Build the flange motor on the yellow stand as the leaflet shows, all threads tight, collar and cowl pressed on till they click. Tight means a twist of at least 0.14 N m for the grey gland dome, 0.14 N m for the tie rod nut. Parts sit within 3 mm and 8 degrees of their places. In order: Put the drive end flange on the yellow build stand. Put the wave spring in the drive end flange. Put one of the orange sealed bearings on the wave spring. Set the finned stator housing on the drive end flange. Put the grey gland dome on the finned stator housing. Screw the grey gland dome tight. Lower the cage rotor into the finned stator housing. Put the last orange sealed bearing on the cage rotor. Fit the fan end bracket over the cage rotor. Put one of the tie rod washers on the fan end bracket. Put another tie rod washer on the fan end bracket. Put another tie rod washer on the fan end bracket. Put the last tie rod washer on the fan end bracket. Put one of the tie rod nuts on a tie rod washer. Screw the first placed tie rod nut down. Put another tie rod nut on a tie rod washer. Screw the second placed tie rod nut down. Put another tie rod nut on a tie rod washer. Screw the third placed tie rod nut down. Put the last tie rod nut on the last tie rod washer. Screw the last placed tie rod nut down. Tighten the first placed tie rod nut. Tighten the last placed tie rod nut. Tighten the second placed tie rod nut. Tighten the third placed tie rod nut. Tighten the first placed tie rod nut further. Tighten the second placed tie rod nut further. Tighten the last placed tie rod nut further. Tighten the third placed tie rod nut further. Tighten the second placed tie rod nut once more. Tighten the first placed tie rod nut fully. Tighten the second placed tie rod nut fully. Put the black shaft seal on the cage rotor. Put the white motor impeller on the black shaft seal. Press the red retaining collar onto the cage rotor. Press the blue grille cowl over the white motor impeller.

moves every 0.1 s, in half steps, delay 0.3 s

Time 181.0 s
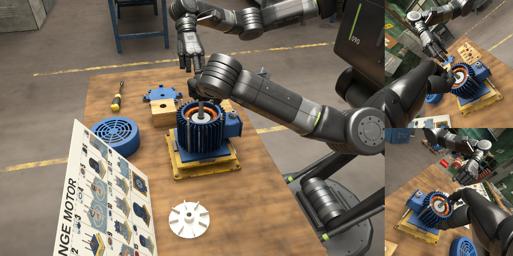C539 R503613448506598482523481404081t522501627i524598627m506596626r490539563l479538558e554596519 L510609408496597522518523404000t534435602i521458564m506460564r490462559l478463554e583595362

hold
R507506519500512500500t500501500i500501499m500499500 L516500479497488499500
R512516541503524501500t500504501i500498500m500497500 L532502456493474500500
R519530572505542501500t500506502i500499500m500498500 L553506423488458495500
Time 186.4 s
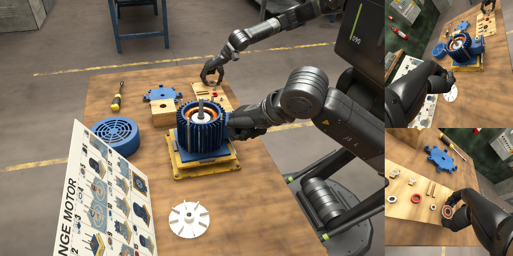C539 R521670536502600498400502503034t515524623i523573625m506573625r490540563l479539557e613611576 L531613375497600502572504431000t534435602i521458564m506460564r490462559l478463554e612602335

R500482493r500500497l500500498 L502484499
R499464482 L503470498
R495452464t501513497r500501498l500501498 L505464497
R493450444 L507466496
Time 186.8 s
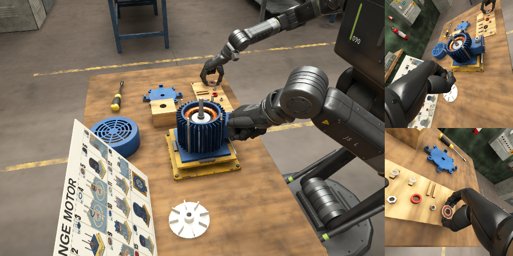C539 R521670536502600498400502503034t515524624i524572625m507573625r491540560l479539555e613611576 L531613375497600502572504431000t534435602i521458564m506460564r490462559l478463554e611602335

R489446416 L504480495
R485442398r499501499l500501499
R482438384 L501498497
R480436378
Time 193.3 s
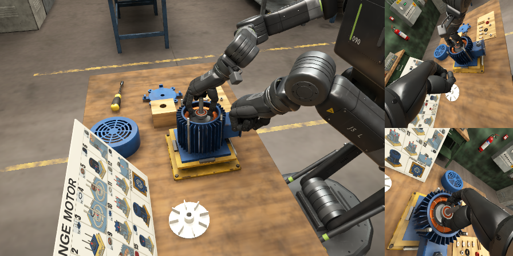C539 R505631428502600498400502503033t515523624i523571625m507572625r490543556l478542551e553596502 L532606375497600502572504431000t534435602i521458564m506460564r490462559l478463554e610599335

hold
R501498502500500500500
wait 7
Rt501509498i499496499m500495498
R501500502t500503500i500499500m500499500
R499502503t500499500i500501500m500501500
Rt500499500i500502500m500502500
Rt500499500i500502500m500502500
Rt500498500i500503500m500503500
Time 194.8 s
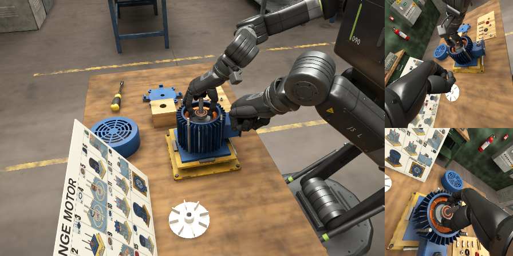C539 R505631428502600498400502502035t515522624i523572626m507572625r490543556l478542551e553596501 L532606375497600502572504431000t534435602i521458564m506460564r490462559l478463554e610599335

Rt500495500i500504500m500504500r500499502l500499501
Rm500503500r500499504l500498504
Rm500501500l501497504
Rr500499506l501499505
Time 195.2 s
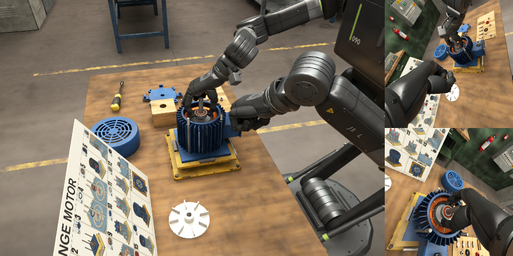C539 R504632428502600498400502502040t515520624i523575626m507575625r490543556l478542551e553596501 L532606375497600502572504431000t534435602i521458564m506460564r490462559l478463554e610599335

hold
R501496502r500500503l500500503
Rr500500502
Rr500500502l500500502
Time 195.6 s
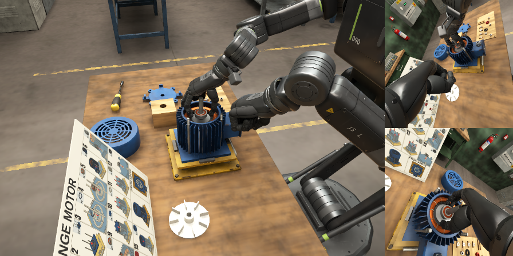C539 R504632428502600498400502502046t515516624i523577626m507577625r490541563l479540556e553596501 L532606375497600502572504431000t534435602i521458564m506460564r490462559l478463554e610599335

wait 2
R504472502r500499501l501500501 L487498521502498496500
R506444503500502500500 L467498542508496493500
R508418509496506500500 L444496571512492489500
R513410518491512501500t500501500i500499500e484452509 L429492589517490486500
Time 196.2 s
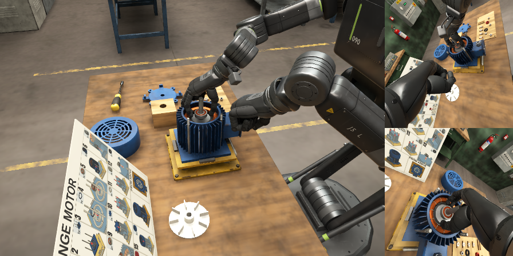C539 R504631428502600498400502503046t515516624i523577626m507577625r490541565l478540559e553596501 L532606375497600502572504431000t534435602i521458564m506460564r490462559l478463554e610599335

R525426532483528503500t500506500i500497500m500498500r500500499l500500499e486452531 L422492600519490485500
R541448543473544506500t500502500i500498500r499500500l500499500e493480541 L419492604519490485500
R552470553467556510500t500504500i500498500m500497500e501504546 L424494601519490485500
R554474554464558514500t500499500r500500501e500498548 L427494597518490487500
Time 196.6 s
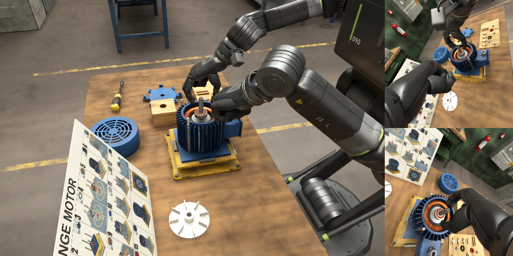C539 R506618429502600495400502507046t515516624i523577626m507577625r490540566l479539560e551590502 L521606387505599511576503435000t534435602i521458564m506460564r490462559l478463554e598598344

R544480544473548513500e498484540 L443494574516490491500
R531488530482532508500t500499500e498482524 L462494547510494494500
R518496515492518502500e500490512 L481496520
R507498505498506501500 L495498507
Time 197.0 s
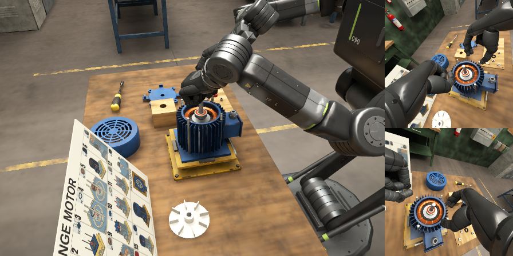C539 R515608439487595472411500545040t515520625i523574626m507574625r490540566l479539560e550586514 L503605410516595526581503441000t534435602i521458564m506460564r490462559l478463554e580592365

hold
hold
hold
hold
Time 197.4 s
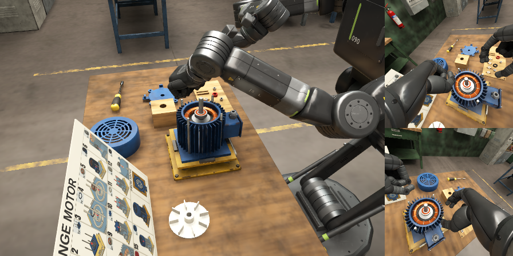C539 R518608442481593469416501554040t515519625i523574626m507574625r490540566l479539560e550585515 L500604414517594530582503443000t534435602i521458564m506460564r490462559l478463554e578590368

R502498499t500499500i500502500
Rt500493501i499509501m499492497
Rt500482501i496520501m498478480
Rt500474499i495525499m499471460
Rt500476497i494521497m501480456
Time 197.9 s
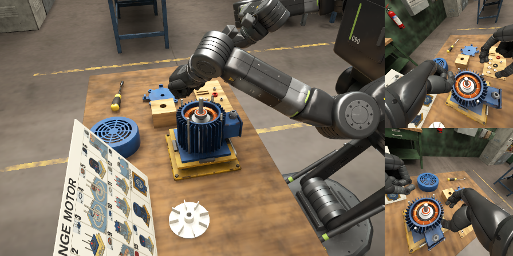C539 R518608442481593469416501554041t515519625i523575626m507574625r490540566l479539560e550585515 L500604414517594530582503443000t534435602i521458564m506460564r490462559l478463554e578590368

Ri495512497
Rm501498490
Rm500500496
Rm500500498
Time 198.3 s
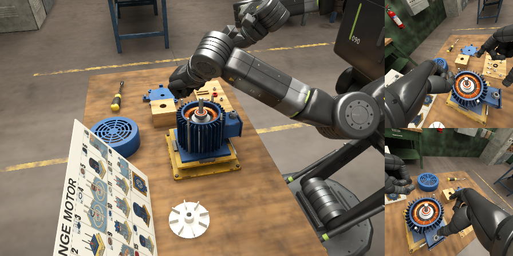C539 R518608442481593469416501554069t515490623i516604624m506544578r490540566l479539560e550585515 L500604414517594530582503443000t534435602i521458564m506460564r490462559l478463554e578590368

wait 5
Lt500503504i500505508
Lt499517514i500503533m500499503r500500501
Lt494547524i499479557m500499505r500500502l501499501
Lt488562518i498445554m500498508r500499505l501499503
Lt482554507i496439529m500498507
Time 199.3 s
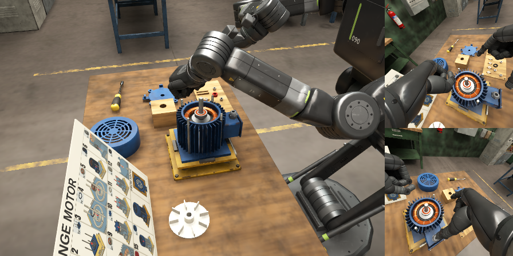C539 R518608442481593469416501554072t515488623i515606624m506544574r490540566l479539560e550585515 L500604414517594530582503443000t534436603i520459565m506460564r490462559l478463554e578590368

Lt487534497i495455501l500499504
Lt491517496i497480495m500498503
Lr500499501l501500501
Lr500499501l501500501
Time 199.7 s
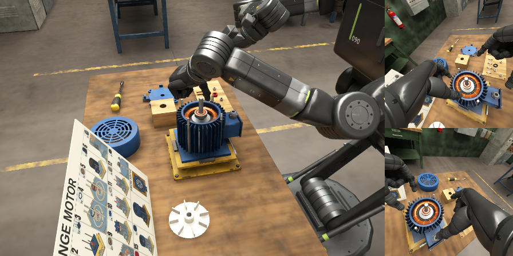C539 R518608442481593469416501554072t515488623i515606624m506544574r490540566l479539560e550585515 L500604414517594530582503443045t524496627i518414628m506458572r490462563l478462557e578590368

Lr500499501
Lr500499501
Lr500499501
hold
Lr500500501 B500499500
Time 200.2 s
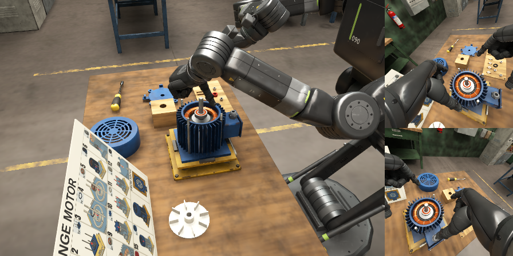C539 R518608442481593469416501554072t515488623i515606624m506544574r490540566l479539560e550585515 L500604414517594530582503443071t515512623i515397625m506456575r490460565l479461560e578590368

B501494500
B503486500
L500498504 B506477500
B508468500
B510459500
B512451501
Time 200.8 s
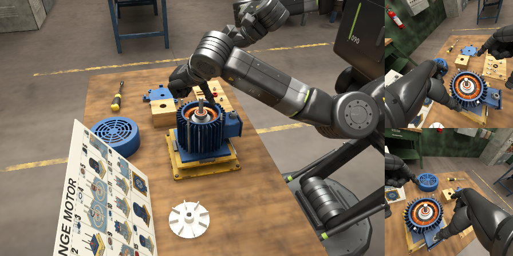C539 R517607444481593469416500554072t515488623i515606624m506544574r490540566l479539560e548585520 L499604417517594530582504443071t515513623i515397625m506456575r490460566l479461560e576590373

B513445501
B514440500
B515436500
B516433501
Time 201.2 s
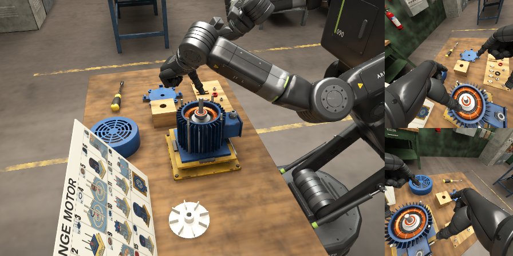C539 R510608458481593469416501554072t515488623i515606624m506544574r490540566l479539560e542585533 L492604431517594530582503443071t515513623i515397625m506456575r490460566l479461560e571590386

B517430501
B517430500
B517431500
B516433501
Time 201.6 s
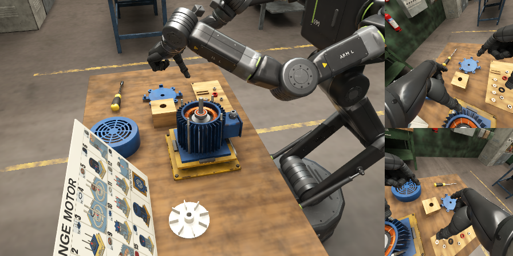C539 R497608485481593469416501554072t515488623i515606624m506544574r490540566l479539560e528585563 L480604458517594530582503443071t515513623i515397625m506456575r490460566l479461560e557590416

B516436501
B514440500
B513447500
B512452500
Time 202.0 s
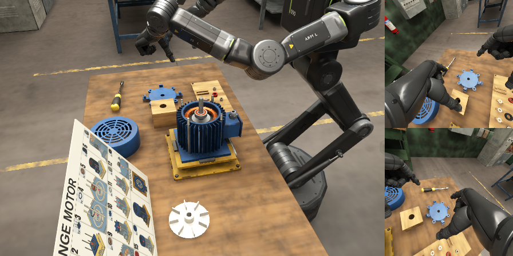C539 R486608509481593469416501554072t515488623i515606624m506544574r490540566l479539560e518585582 L469604482517594530582503443071t515513623i515397625m506456575r490460566l479461560e548590436

B510460501
B507468500
B505477500
B503486500
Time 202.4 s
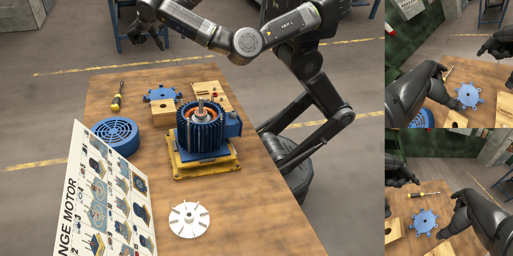C539 R477608531481593469416501554072t515488623i515606624m506544574r490540566l479539560e508585604 L459604503517594529582503443071t515513623i515397625m506456575r490460566l479461560e538590457

hold
hold
hold
hold
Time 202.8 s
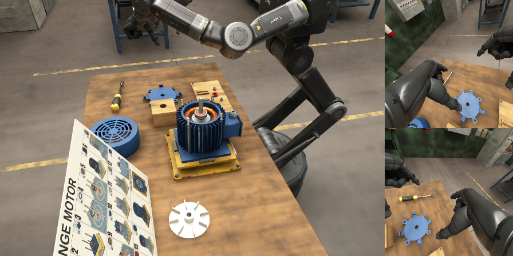C539 R472608540481593469416501554072t515488623i515606624m506544574r490540566l479539560e504585613 L454604513517594529582503443071t515513623i515397625m506456575r490460566l479461560e533590467

hold
hold
hold
hold
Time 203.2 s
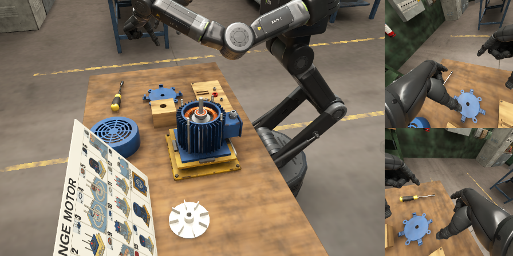C539 R472608539481593469416501554072t515488623i515606624m506544574r490540566l479539560e504585613 L455604512517594530582503443071t515513623i515397625m506456575r490460566l479461560e533590467

hold
hold
hold
hold
